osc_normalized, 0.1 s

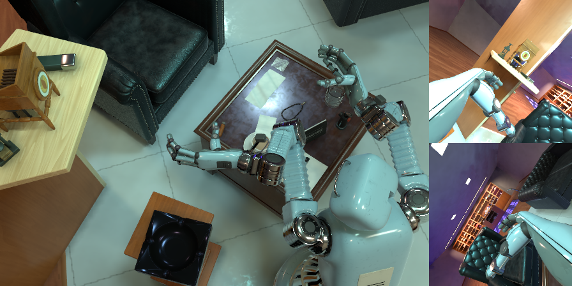R 586 28 671, 39 91 11, 92 -38 -9, 108, tips 16 23 126, 25 155 127, 7 155 127, -11 156 122, -28 156 103. L 464 448 651, 97 14 -19, 13 -99 -4, 108, tips 16 -23 126, 25 -155 127, 7 -155 127, -11 -156 122, -28 -156 103. Camera -68 463 1682, 43 -6 -90, -21 -98 -4

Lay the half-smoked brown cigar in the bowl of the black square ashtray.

[0.004, 0.000, -0.003, 0.000, 0.000, 0.000, -1.00, 0.000, 0.000, 0.000, 0.000, 0.000, 0.000, 0.000, 0.000, 0.000, 0.000, 0.000, 0.000, 0.000, 0.000, 0.000, 0.004, 0.000, -0.002, 0.000, -0.001, -0.001, -1.00, 0.000, -0.006, 0.000, 0.000, 0.006, 0.000, 0.000, 0.006, 0.000, 0.000, 0.006, 0.000, 0.000, 0.006, 0.006]
